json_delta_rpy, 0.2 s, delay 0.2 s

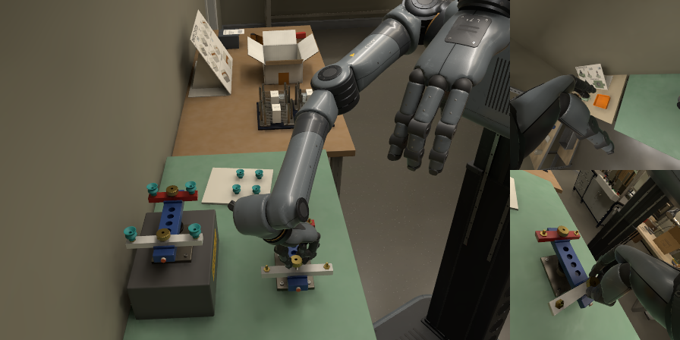R 558 -65 123, -1 1 -100, -100 -5 1, 18, tips 17 28 123, 25 62 124, 6 62 124, -14 43 56. L 573 217 589, 0 0 -100, -95 -31 0, 96, tips 17 13 122, 29 -106 123, 6 -107 125, -18 -107 121. Base. Camera 982 519 875, -40 -71 -58, -85 52 -4

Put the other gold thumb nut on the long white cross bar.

{"right": {"position": {"x": -1.0, "y": 0.6, "z": -2.2}, "grip": 0.03}}
